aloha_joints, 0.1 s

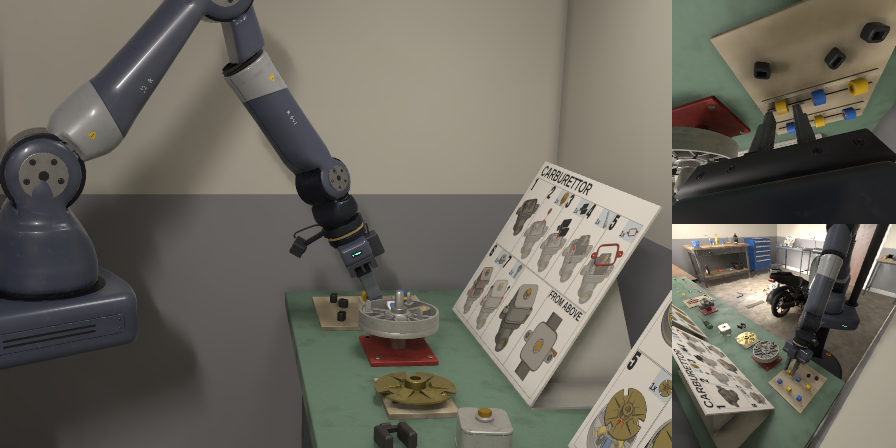R joints 17 49 96 -28 12 40, 547 -173 856, 36 -22 -91, 51 86 0, 27. Torso joints 535. Camera -357 -1246 1276, 59 78 -20, 80 -60 2
[0.299, 0.856, 1.673, -0.495, 0.211, 0.694, 0.25, 0.535]

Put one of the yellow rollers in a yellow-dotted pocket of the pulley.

[0.303, 0.855, 1.669, -0.441, 0.217, 0.639, 0.07, 0.535]
